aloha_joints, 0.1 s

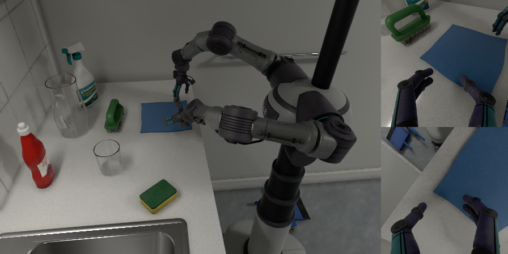R joints 122 7 -38 83 39 -51 -101, 355 -366 42, 1 2 -100, 69 72 2, 51, tips 0 -32 96, 8 31 97, -8 31 97. L joints 103 -5 60 79 59 23 -36, 412 -151 71, 49 -61 -63, -84 -52 -15, 38, tips 0 28 96, 8 -21 97, -8 -21 97. Torso joints 358. Camera 431 700 715, -8 -78 -62, -99 10 1
[1.800, -0.085, 1.046, 1.375, 1.026, 0.407, -0.622, 0.46, 0.000, 0.028, 0.096, 0.008, -0.021, 0.097, -0.008, -0.021, 0.097, 2.131, 0.121, -0.670, 1.445, 0.689, -0.892, -1.765, 0.62, 0.000, -0.032, 0.096, 0.008, 0.031, 0.097, -0.008, 0.031, 0.097, 0.358]

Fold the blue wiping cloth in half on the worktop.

[1.739, -0.214, 0.954, 1.142, 1.199, 0.283, -0.786, 0.35, 0.000, 0.023, 0.096, 0.008, -0.016, 0.097, -0.008, -0.016, 0.097, 2.131, 0.121, -0.670, 1.445, 0.689, -0.892, -1.765, 0.62, 0.000, -0.033, 0.096, 0.008, 0.031, 0.097, -0.008, 0.031, 0.096, 0.358]
